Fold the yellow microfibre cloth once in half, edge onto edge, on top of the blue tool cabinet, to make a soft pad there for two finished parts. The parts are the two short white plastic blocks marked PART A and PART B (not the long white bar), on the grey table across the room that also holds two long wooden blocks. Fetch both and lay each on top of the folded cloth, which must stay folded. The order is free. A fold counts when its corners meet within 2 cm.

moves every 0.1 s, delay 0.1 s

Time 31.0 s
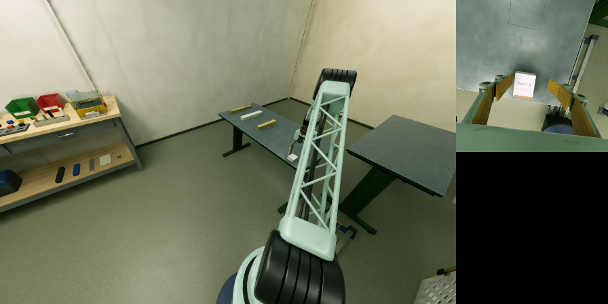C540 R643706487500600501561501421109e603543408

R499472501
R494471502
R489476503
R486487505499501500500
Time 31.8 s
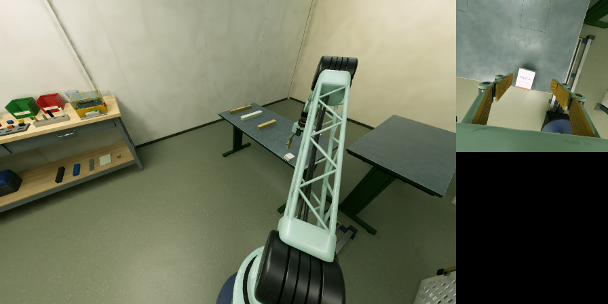C540 R636693489501600500560500420110e597534406

hold
R492509503500506501500
R484518506500510501500
R483528506500509500500
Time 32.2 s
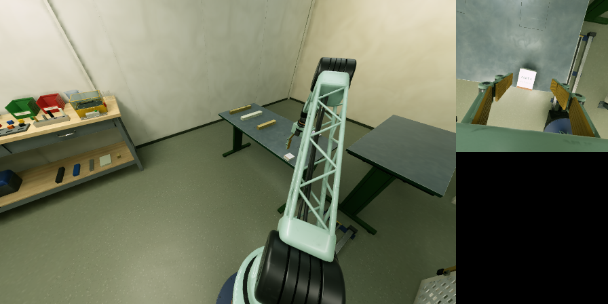C540 R633697490499600500554500416110e596537408

R489529504500505499500
R495527502
R498520502
R500509500
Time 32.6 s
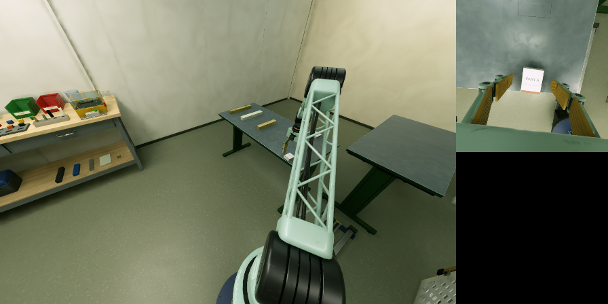C540 R630708492500600499550499413110e595545412

R500503500
hold
hold
R500500500500500500460
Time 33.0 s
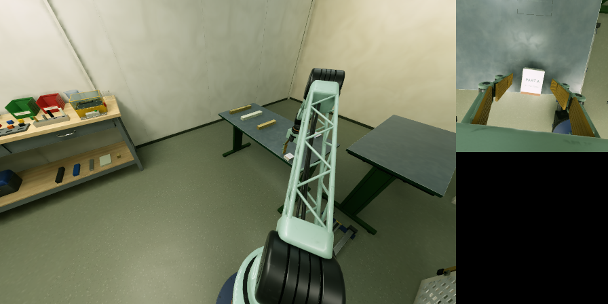C540 R630709492500600500550500413110e595545412

R500500500500500500460
R500500500500500500460
R500500500500500500460
R500500500500500500460
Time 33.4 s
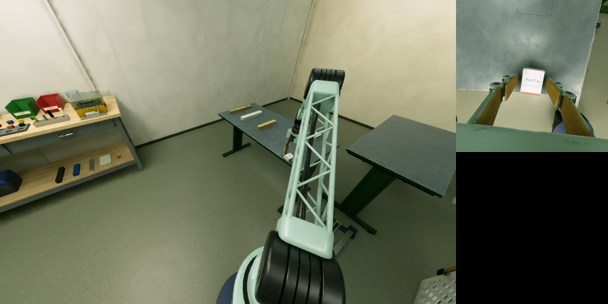C540 R630709492500600500550500413067e595545412

R500500500500500500460
R500500500500500500490
R500500500500500500490
R500500500500500500490
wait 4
R500489500
R500477500500499500500
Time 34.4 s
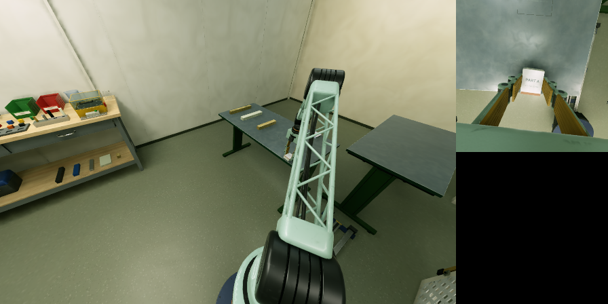C540 R630709491500600500550500413056e595544411

R498461500500497500500
R494453501500496501500
R487447501499496501500
R481447502499496500500
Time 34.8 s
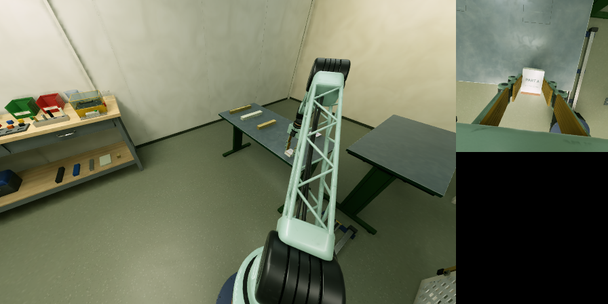C540 R628691492500600501554501416056e591530407

R472453504498496500500
R465456505498496501500
R458464506498495501500
R452470506499495501500
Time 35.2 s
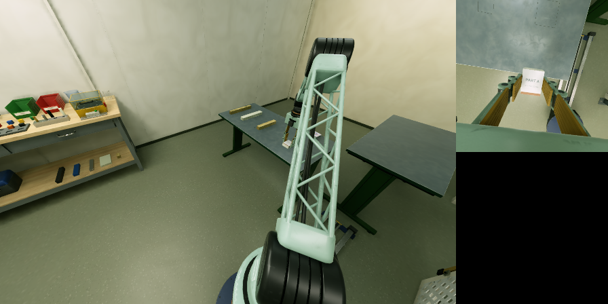C540 R616672493501600501559500419056e581517403

R449476507499496501500
R447480508499496501500
R447482508499496501500
R447483507499496501500
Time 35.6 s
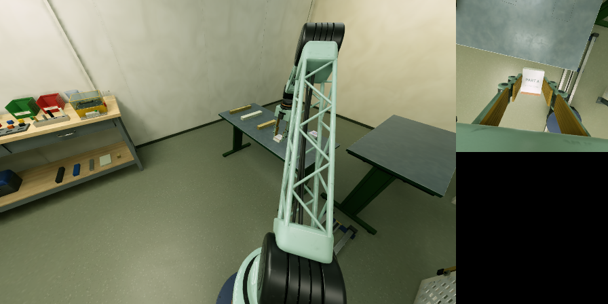C540 R594662497501600500564500423056e567509403

R447482507500495501500
R447482507500495501500
R446482507500496501500
R446482508499496501500
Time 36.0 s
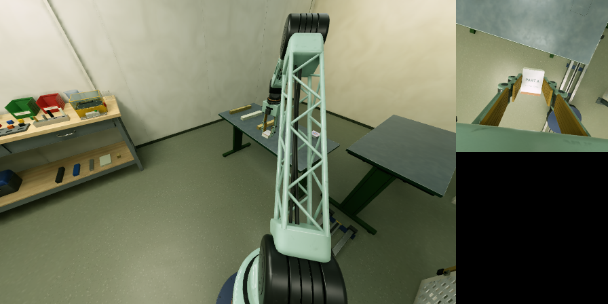C540 R571654500501600500569500427056e553504402

R447482507499495501500
R447483507500496501500
R447483507500496501500
R447482507500496502500
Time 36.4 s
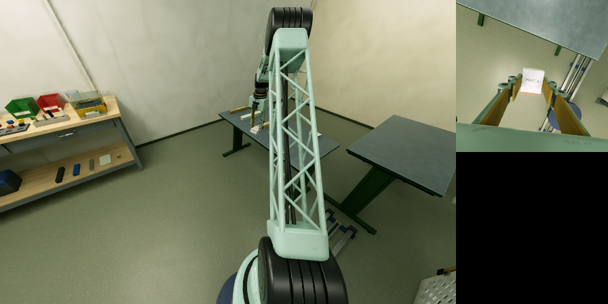C540 R548647503501600500573499432056e539502401

R448482507500496502500
R448482507500495501500
R448482508500495501500
R451484507500496501500
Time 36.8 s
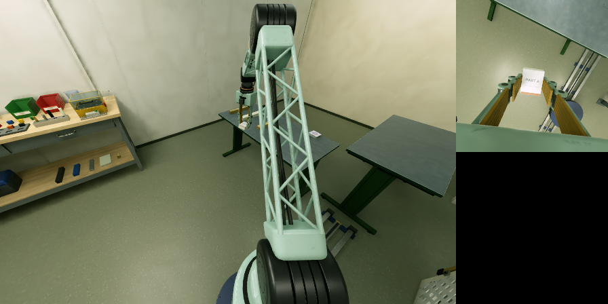C540 R526639507501600500578499437056e527501401

R460487505500497501500
R470491504500498501500
R484495502
hold
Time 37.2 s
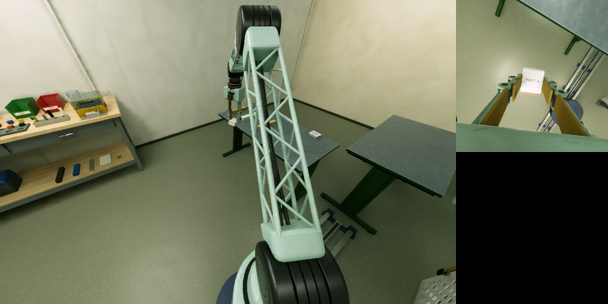C540 R510634509501600500580499440056e520502401

hold
hold
hold
B500502501
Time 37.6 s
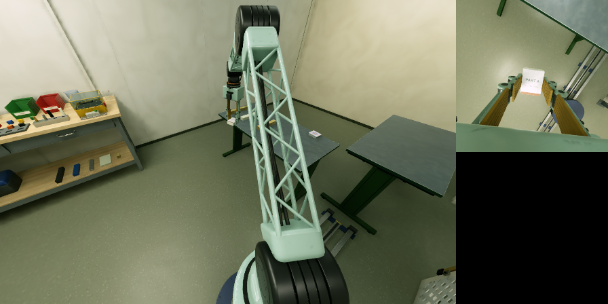C540 R510634509500600500580500440056e521502401

B500504503
B500507505
B500510506
B501514508
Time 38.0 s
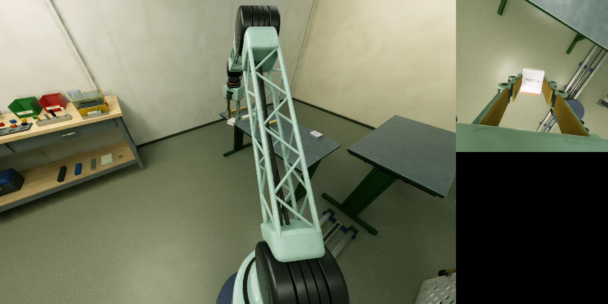C540 R510634509500600500580500440056e520502401

B501517510
B500519513
B501522514
B502525516
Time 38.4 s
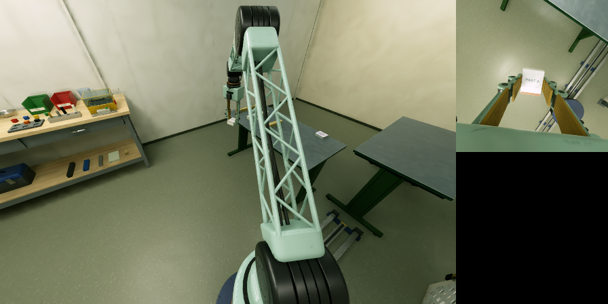C540 R510634509500600500580500440056e518502400

B502529518
B502532520
B503534521
R500500500 B505537523
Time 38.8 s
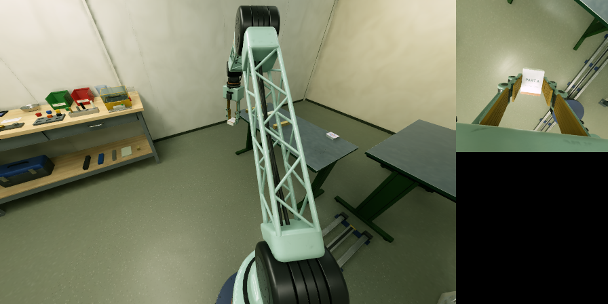C540 R510634509500600500580500440056e518502400

B506541524
B506544526
R500499500 B507546527
B509548529
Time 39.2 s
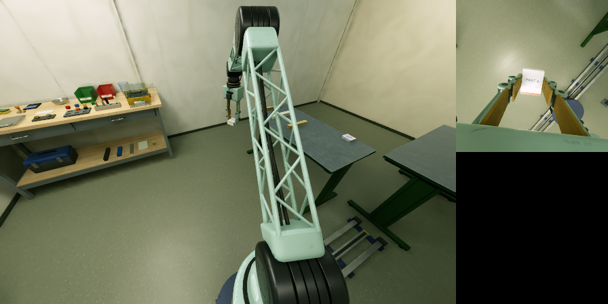C540 R509634509500600500580500440056e516502400

B511551530
B512554531
B514557533
B517558534
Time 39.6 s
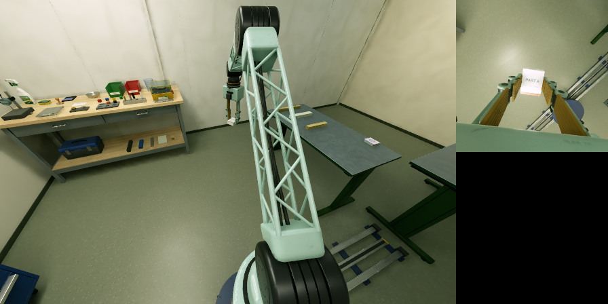C540 R510634509500600500580499440056e516502400

B519560535
B520562536
B523563536
B526565537
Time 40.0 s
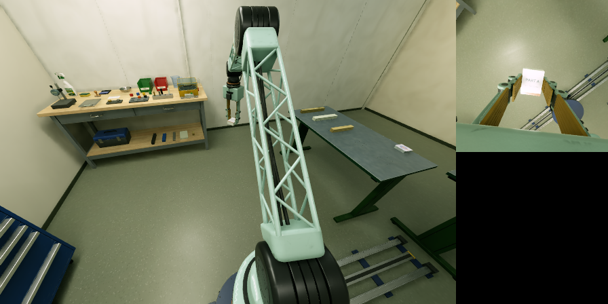C540 R509634509500600500580499440056e515502400

R500500500500500501500 B528566538
B530566539
B533566539
B536566540
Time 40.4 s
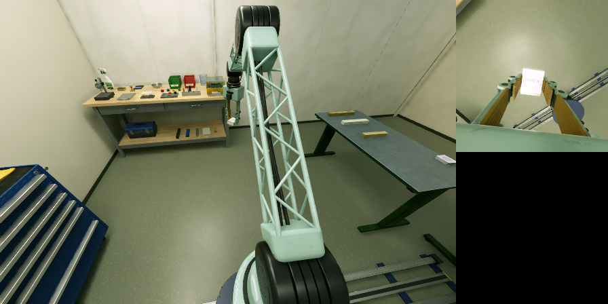C540 R510634509500600500580500440056e514502400

B538566540
B540565540
B542564541
R500500500 B544564541
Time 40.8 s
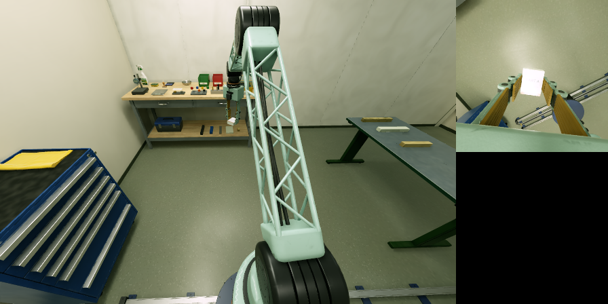C540 R510634509500600500580500440056e514502401

B547563541
B549560540
B550558540
B550557540
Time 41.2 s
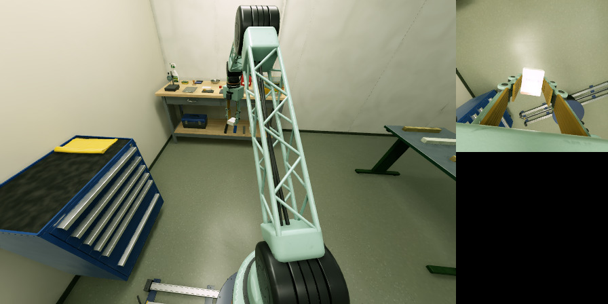C540 R510634509500600500580500440056e514502401

B551555540
B553551540
B554549539
B553547538
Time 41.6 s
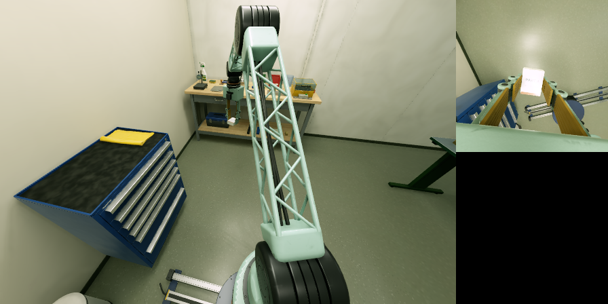C540 R510634509500600500580500440056e515502401

B553544537
B552541537
B552538536
B551535535
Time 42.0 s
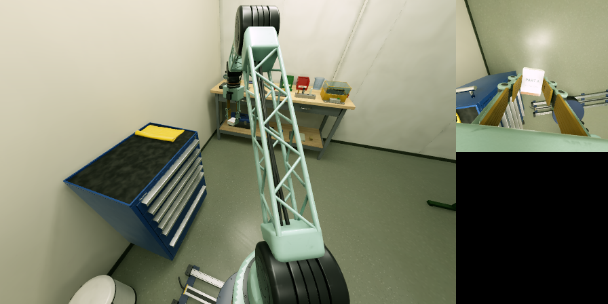C540 R510634509500600500580500440056e516502402

B550533533
B548530532
B547527531
B545524530
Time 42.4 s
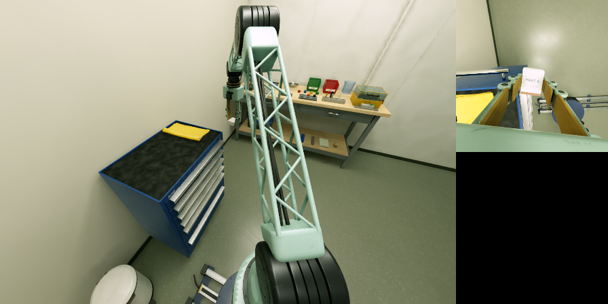C540 R510634509500600500580500440056e517502402

B543523528
B541521527
B539518525
B536516524
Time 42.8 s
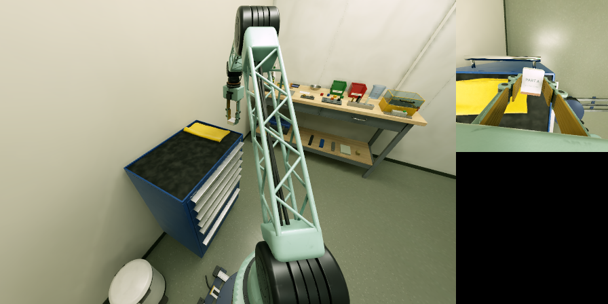C540 R510633509500600500580500440056e517502402

B534514523
B531512521
B528511519
B526510517
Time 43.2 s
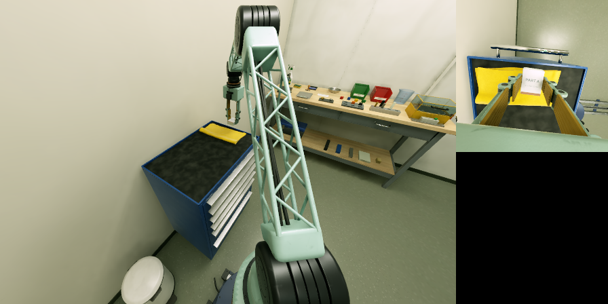C540 R510634509500600500580500440056e518502402

B523508516
B520507514
B517506512
B515504509
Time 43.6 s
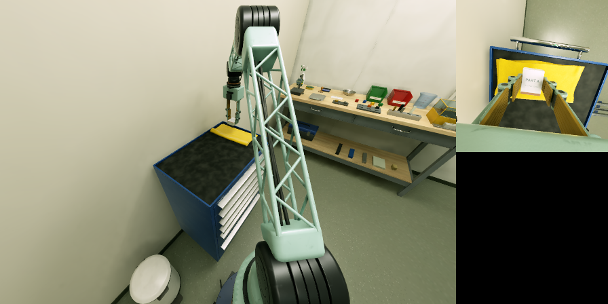C540 R510634509500600500580500440056e519502402

B512503508
B509503506
B506502504
hold
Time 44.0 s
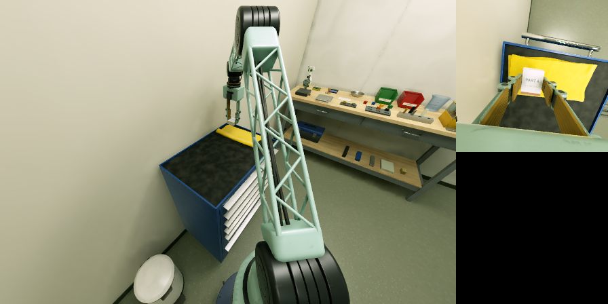C540 R510633509500600500580500440056e520502401

hold
hold
R501505500
R501511499
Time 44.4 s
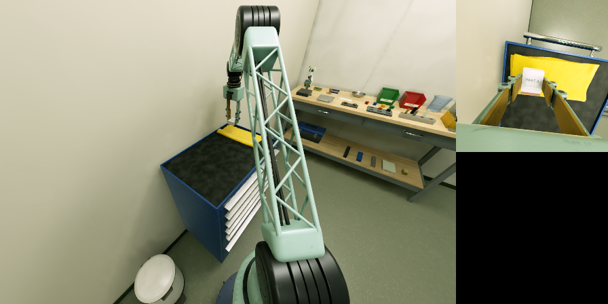C540 R510634509499600500580501440056e521502401

R502517499
R503519499
R503522500
R502524500
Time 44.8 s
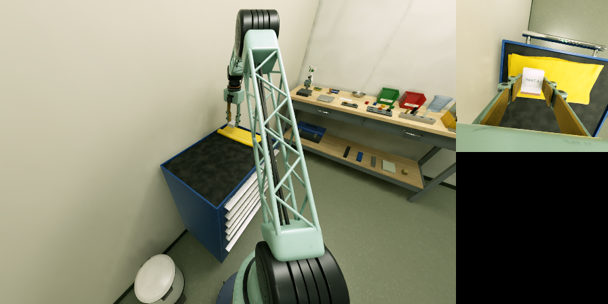C540 R511641508500600500580500440056e521505403

R502521500501499499500
R501517500
R500512500
R500509500
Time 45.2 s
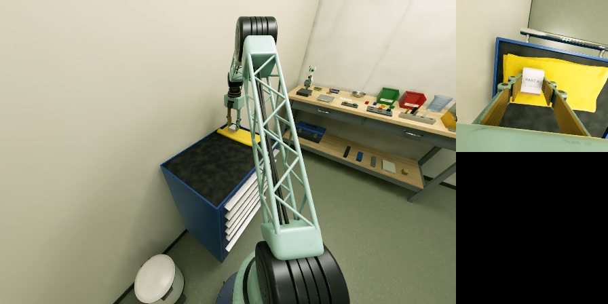C540 R511650509500600500581500441056e521509406

hold
hold
hold
hold
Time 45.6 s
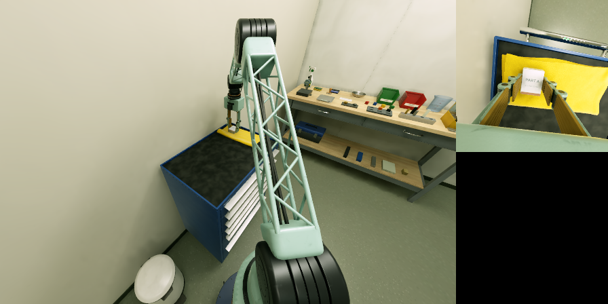C540 R511651508500600500581500441056e521509406

R500500500
hold
R500500500500500500531
hold
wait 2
